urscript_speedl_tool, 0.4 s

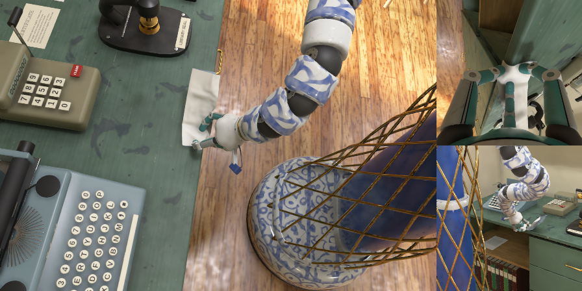R 73 878 424, -53 82 20, -77 -57 29, 31, tips 0 -17 146, 22 15 147, -23 15 146. Camera 1664, 11 90 42, 99 -12 0

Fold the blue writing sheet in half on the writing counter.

speedl(in_tool([-0.002, 0.008, -0.002, 0.55, -0.02, 0.01]), a=5)
rq_move(197)
set_thumb([0.000, 0.000, 0.000])
set_index([0.000, 0.000, 0.000])
set_middle([0.000, 0.000, 0.000])
